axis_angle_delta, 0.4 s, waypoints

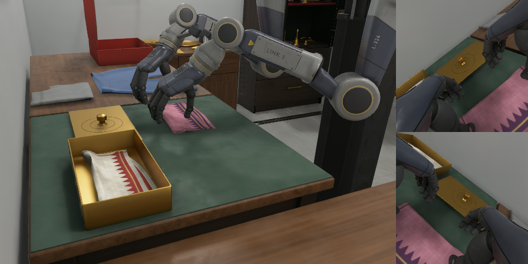R 452 -211 44, 1 16 -99, 99 10 3, 55, tips 15 12 125, 21 81 126, 4 82 125, -13 82 122, -28 84 109. L 461 -82 42, -2 -16 -99, -95 30 -3, 55, tips 14 -12 125, 21 -81 125, 4 -82 125, -13 -82 122, -28 -85 109. Base. Camera 804 659 359, -45 -80 -41, -88 48 1

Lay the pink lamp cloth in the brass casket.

right position: -0.5 -0.9 -1.2; gripper: 5.5; thumb: 0.0 0.0 0.0; index: 0.0 0.0 0.0; middle: 0.0 0.0 0.0; ring: 0.0 0.0 0.0; little: 0.1 0.0 0.0
left position: -0.4 -0.9 -1.2; rotation: -0.48 -0.68 -0.55 0.1; gripper: 5.5; thumb: 0.0 0.0 0.0; index: 0.0 0.1 0.0; middle: 0.0 0.0 0.0; ring: 0.0 0.0 0.0; little: 0.0 0.0 0.0
base: 0.0 0.0 0.0
